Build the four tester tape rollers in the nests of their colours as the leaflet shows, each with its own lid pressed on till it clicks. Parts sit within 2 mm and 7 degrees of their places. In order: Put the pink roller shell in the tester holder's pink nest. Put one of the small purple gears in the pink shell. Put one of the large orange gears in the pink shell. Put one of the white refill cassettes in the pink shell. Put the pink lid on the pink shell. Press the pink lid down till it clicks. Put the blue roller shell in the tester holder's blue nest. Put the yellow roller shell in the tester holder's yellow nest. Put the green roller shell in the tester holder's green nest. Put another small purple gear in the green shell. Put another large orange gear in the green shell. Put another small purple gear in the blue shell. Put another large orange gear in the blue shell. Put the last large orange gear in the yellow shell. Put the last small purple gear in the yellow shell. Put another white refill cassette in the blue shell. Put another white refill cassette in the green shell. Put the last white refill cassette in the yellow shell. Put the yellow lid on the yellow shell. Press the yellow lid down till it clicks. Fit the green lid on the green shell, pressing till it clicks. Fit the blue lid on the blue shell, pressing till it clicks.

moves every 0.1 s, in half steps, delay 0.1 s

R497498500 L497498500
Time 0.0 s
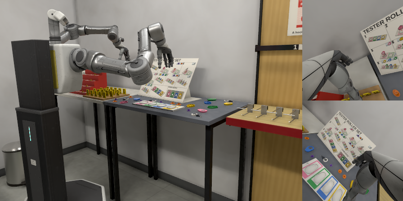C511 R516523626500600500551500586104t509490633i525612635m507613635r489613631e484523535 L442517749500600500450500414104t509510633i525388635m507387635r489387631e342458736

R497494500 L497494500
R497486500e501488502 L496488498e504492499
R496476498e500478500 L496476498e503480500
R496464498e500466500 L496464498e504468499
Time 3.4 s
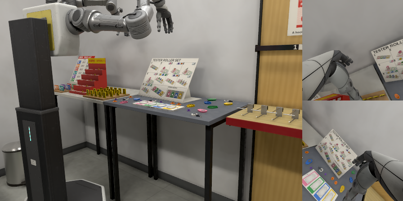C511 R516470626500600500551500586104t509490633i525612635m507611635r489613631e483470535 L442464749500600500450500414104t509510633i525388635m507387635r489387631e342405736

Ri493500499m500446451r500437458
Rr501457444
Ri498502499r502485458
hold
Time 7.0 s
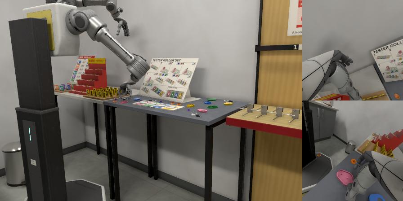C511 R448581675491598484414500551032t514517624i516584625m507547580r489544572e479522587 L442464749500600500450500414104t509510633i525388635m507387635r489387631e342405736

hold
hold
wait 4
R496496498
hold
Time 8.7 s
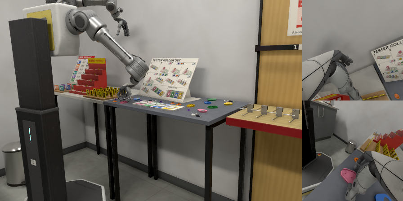C511 R447586673491598485414500551032t514517624i516584625m507547580r489544572e477523584 L442464749500600500450500414104t509510633i525388635m507387635r489387631e342405736

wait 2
R497498500
Rt500501498i500498498
Rt501504498i501495498
Rt501504499i501495499
Rt501504500i501495501
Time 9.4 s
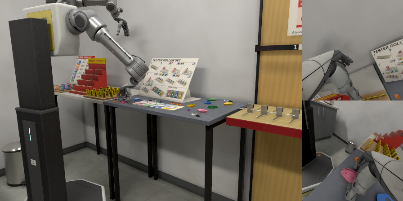C511 R447586673491598485414500551029t514519622i516582623m507547580r489544572e477523584 L442464749500600500450500414104t509510633i525388635m507387635r489387631e342405736

Ri500496501
Ri500495500
Ri500499500
Rt500504499i501496498m500500499r500500499
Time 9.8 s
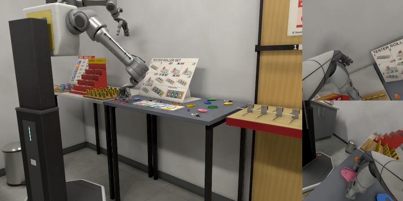C511 R447586673491598485414500551023t515522622i517576624m507547580r489544572e477523584 L442464749500600500450500414104t509510633i525388635m507387635r489387631e342405736

Rt500505499i501495498m500500497r500500497
Rt501506499
Rt500506499i500495499m500500497r500500497
Rt501507499i501494499m500500497r500500497
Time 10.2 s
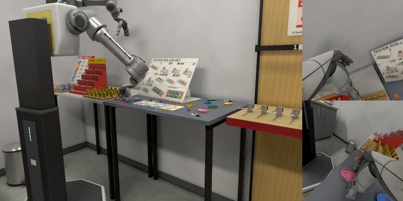C511 R447586673491598485414500551022t515522622i518575623m507547578r489544569e477523584 L442464749500600500450500414104t509510633i525388635m507387635r489387631e342405736

Rt501508498i501493498m500500497
Rt500509498i501492498m500500497r500501497
Rt501510498i501491498m500500497
R497498500t501511498i501490497r500501498
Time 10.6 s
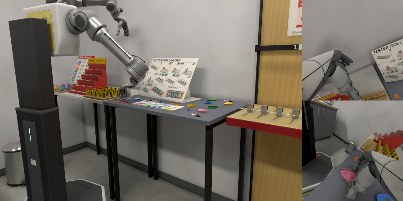C511 R447586673491598485414500551022t515523622i517575623m507547574r489544566e477523584 L442464749500600500450500414104t509510633i525388635m507387635r489387631e342405736

Rt501511498m500501498r500501498
R497496500t501512497i502489496m500501498
R497494500t501511498i502490497m500501498r500501498
R497492500t501507498i501494498m500501497r500501498
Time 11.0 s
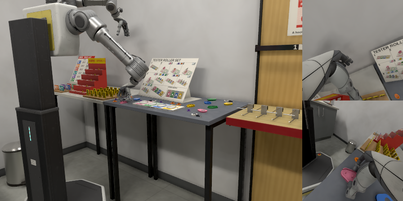C511 R447586673491598485414500551022t515523623i517575624m507548571r489545563e477523584 L442464749500600500450500414104t509510633i525388635m507387635r489387631e342405736

R497486500t501507498r500501498
R497480500t500507498
R499476498t501507499i501493498
R499476498
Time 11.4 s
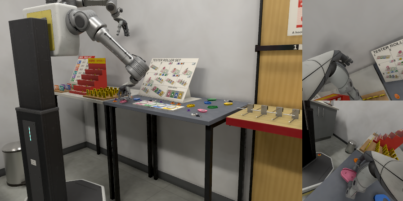C511 R447584673491598485414500551023t515523622i517576624m507549568r489547561e478523584 L442464749500600500450500414104t509510633i525388635m507387635r489387631e342405736

R497478500
R497484500
hold
hold
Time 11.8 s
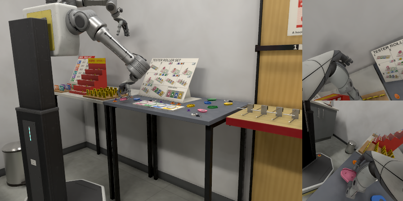C511 R447580673491598485414500551023t515523623i518575624m507549568r489547561e479521584 L442464749500600500450500414104t509510633i525388635m507387635r489387631e342405736

hold
R498494501
R502488503500504500500
R513478511500512500500
R528472522500524500500
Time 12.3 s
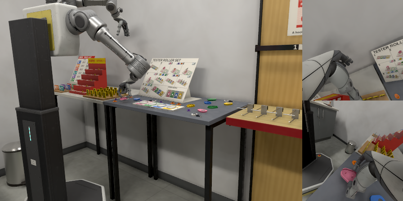C511 R447579673491598485415500552023t515523623i518575624m507549568r489547561e479521584 L442464749500600500450500414104t509510633i525388635m507387635r489387631e342405736

R551470537500538500500
R570468548500552500500
R580468556500562500500t501507498
R581468557500566500500t501509498i501491497e491510509
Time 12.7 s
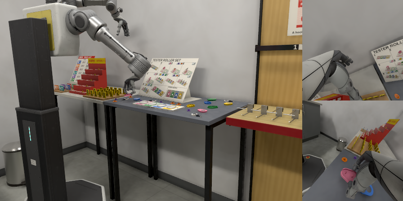C511 R457573680487598487430500572023t515523623i518575624m507549568r489547561e481519584 L442464749500600500450500414104t509510633i525388635m507387635r489387631e342405736

R573472551502568499500t501510498i501490497
R563476539500566497500t501512497i501488496
R549478524500564497500t501513497i502487496
R540480511500562497500t501515496i502485495
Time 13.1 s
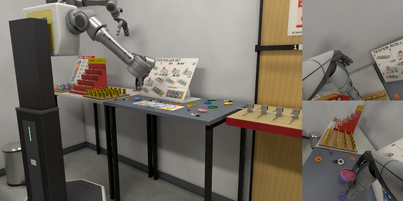C511 R473568691482598494470500596023t515523622i517575624m507549568r489547561e479521584 L442464749500600500450500414104t509510633i525388635m507387635r489387631e342405736

R532482504503562498500t501515496
R530484503502562499500t501515496
R527484503500560497500t501515496e450544509
R528484505500562497500t501515496
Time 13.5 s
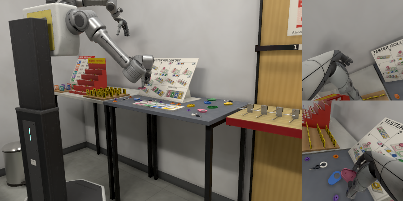C511 R481564693481598503514500599023t515523622i517575624m507549568r489547561e472527581 L442464749500600500450500414104t509510633i525388635m507387635r489387631e342405736

R527484503499562498500t501514496
R526486501499562498500t501514496
R521490495499562498500t501515496
R514494485499562498500t501515496
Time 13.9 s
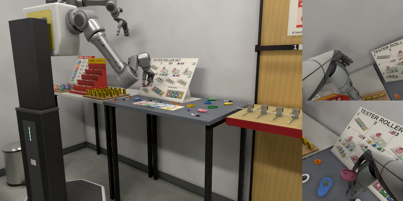C511 R487561695484598510555501584023t515523622i517575624m507549568r489547561e462536585 L442464749500600500450500414104t509510633i525388635m507387635r489387631e342405736

R502504469499564498500t501514496
R494512455500566497500t501514496
R485522442500568497500t501514496
R478526435499568498500t501514496
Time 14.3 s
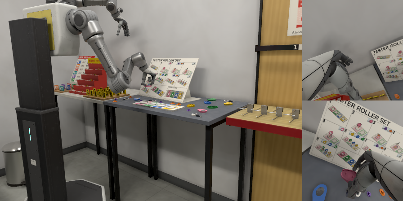C511 R490561689490598517586500551023t515523622i517575624m507549568r489547561e449543588 L442464749500600500450500414104t509510633i525388635m507387635r489387631e342405736

R475530432500570500500t501514496
R475530432500570500500t501514496e415524505
R475530432499568498500t501514497e439514497
R475530432499568498500t501514497e472506488
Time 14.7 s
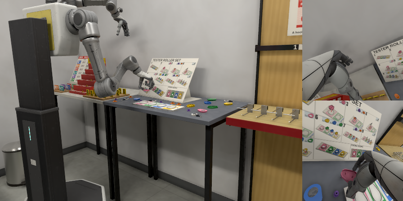C511 R487567676499598521600501505023t515523622i517575624m507549568r489547561e430550588 L442464749500600500450500414104t509510633i525388635m507387635r489387631e342405736

R477530430499568498500t501514497e480504490
R479530434500566500500t501514496e465506503
R480530445500556500500t501515496e453508514
R482532458499544498500t501515496e457506516
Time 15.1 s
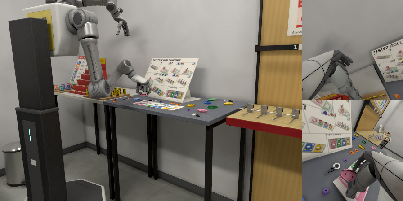C511 R483573662509597520591500458023t515523622i517575624m507549568r489547561e422551585 L442464749500600500450500414104t509510633i525388635m507387635r489387631e342405736

R487530472497528500500t501514496e474504512
R491526484498516501500t501514496
R495520494t501510498i502490496m500500499r500500499
R498512497t500506499i501493498
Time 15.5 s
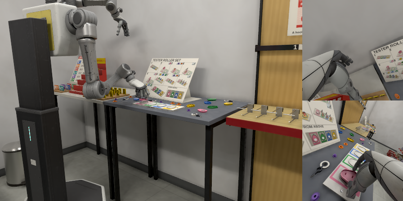C511 R481579656514597518579500439023t515523622i517575624m507549568r489547561e415552587 L442464749500600500450500414104t509510633i525388635m507387635r489387631e342405736

R499504498
hold
hold
hold
hold
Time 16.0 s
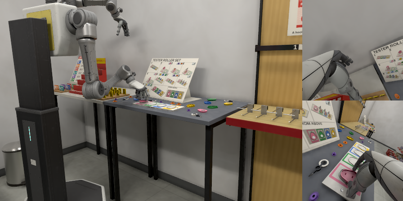C511 R481581656513598517579500438023t515523622i517575624m507549567r489547560e415552586 L442464749500600500450500414104t509510633i525388635m507387635r489387631e342405736

R500500500
R503502500
R503504500
R500506500
R497508500
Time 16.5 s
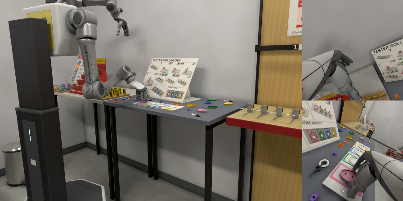C511 R482582656513598517579500438023t515523622i517575624m507549567r489547560e415552587 L442464749500600500450500414104t509510633i525388635m507387635r489387631e342405736

R496508498
hold
Rt500508498i501492497
Rt501509498i502490496
Rt501511498i502489496
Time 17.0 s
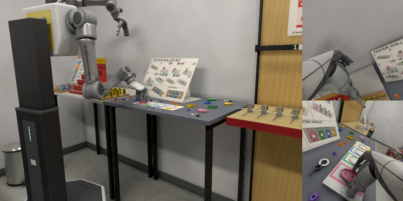C511 R482583656514598517579500438023t515523622i517575624m507549567r489547560e415552586 L442464749500600500450500414104t509510633i525388635m507387635r489387631e342405736

Rt501513497i502487495
R500502500t501514497i502485495
R500502503t501514497
Rt501514497
R497502502t501514497
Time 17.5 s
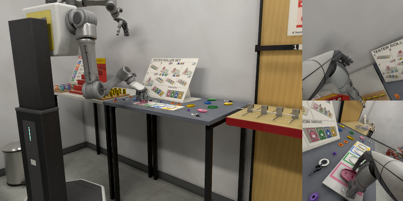C511 R482583656513598517579500438023t515523622i517575624m507549567r489547560e415552587 L442464749500600500450500414104t509510633i525388635m507387635r489387631e342405736

R494502499t501514497i502485494
R496502498t501514497
R496502495t501514497
Rt501514497
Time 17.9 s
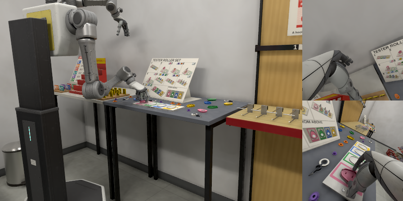C511 R482583656513598518579500438023t515523622i517575624m507549567r489547560e415552587 L442464749500600500450500414104t509510633i525388635m507387635r489387631e342405736

R499502496499500498500t501514497
R500502497t501514497
R502502499t501514496
R501500502t501514496
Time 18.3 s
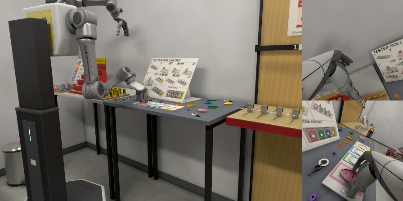C511 R482584656514598517579499438023t515523622i517575624m507549567r489547560e415552586 L442464749500600500450500414104t509510633i525388635m507387635r489387631e342405736

R500500503t501512497i502488495
Rt501514497i502486495
R497500502t501515497
R496500501t501515497
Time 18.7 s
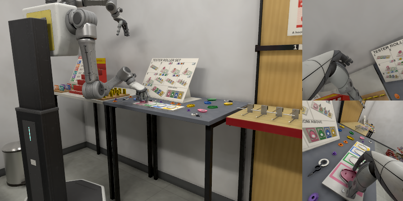C511 R482584656514598517579499438023t515523622i517575624m507549567r489547560e415552587 L442464749500600500450500414104t509510633i525388635m507387635r489387631e342405736

Rt501514496
R497500500t501514496
Rt501514496
Rt501514496
Rt501514496
Rt501514496
Rt501511497i502489496
Rt500504499i500496499
Rt500499500i500501500
hold
Rt500498500i500501500
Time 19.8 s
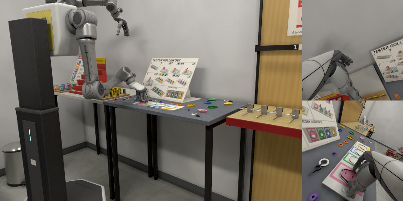C511 R482584656514598517579499438023t515523623i517576624m507549567r489547560e415552587 L442464749500600500450500414104t509510633i525388635m507387635r489387631e342405736

Rt500498500i500502500
Rt499496500i499504500
Rt499494502i499509501m500499504r500499503
Ri499507502m500498507r500499505
Rm500499509r500499507
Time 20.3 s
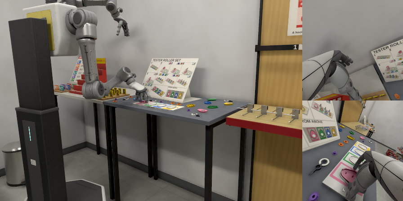C511 R482584656514598517579499438031t514518624i516583624m507548570r489546561e415552587 L442464749500600500450500414104t509510633i525388635m507387635r489387631e342405736

Rm500499508r500499506
Rm500500505r500499505
Ri500499500m500500503r500498504
R499496498r500499503
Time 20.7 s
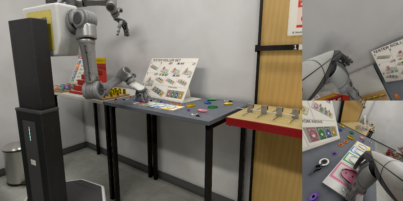C511 R482584656514598517579499438033t514516625i516585626m507547579r489544569e415552587 L442464749500600500450500414104t509510633i525388635m507387635r489387631e342405736

R499492498t500501500
R497486500
R496480498
R494474495e507498500
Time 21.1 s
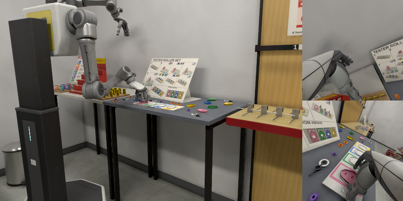C511 R482582656514598517579499438033t514517625i516584626m507547580r489544571e415552587 L442464749500600500450500414104t509510633i525388635m507387635r489387631e342405736

R490472490
R491474487
R490480490
R494488495
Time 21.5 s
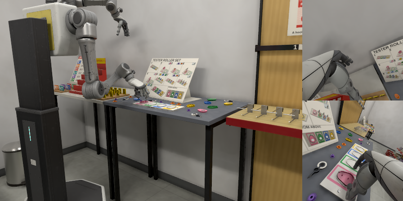C511 R481577654514598517579499438032t514517625i516584626m507547580r489544571e415552586 L442464749500600500450500414104t509510633i525388635m507387635r489387631e342405736

R495494496
hold
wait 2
R498498501500494500500t501502498i501497498
R499496506500486500500t501506498i501493498
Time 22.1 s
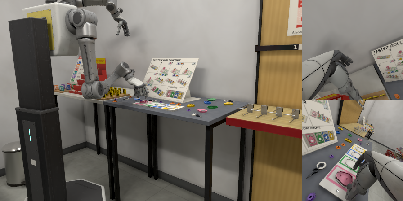C511 R480576653514598517579499438032t514517625i516584626m507547580r489544571e414552585 L442464749500600500450500414104t509510633i525388635m507387635r489387631e342405736

R498494511498474501500t501509498i501491498
R497492520498460501500t502509499i501494499
R499492526498448501500i501495500e545492460
R498492528498440501500t499495501i500498500e556486455
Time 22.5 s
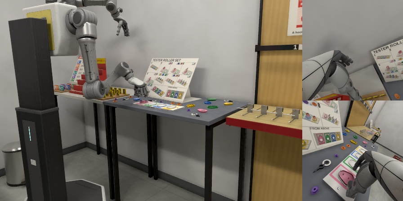C511 R480575656510598518588499453020t516525622i517576623m507547580r489544571e417551582 L442464749500600500450500414104t509510633i525388635m507387635r489387631e342405736

R498492531498436501500t500502499i501491498m500500498r500500498e560482454
R497492534498434501500t500502500i500499500m500500501r500499500e563478457
R497496534498434501500t501507498i501497499m499500500r500500499e568474461
R497498534498434501500t500502500i499503501m500500502r500500501
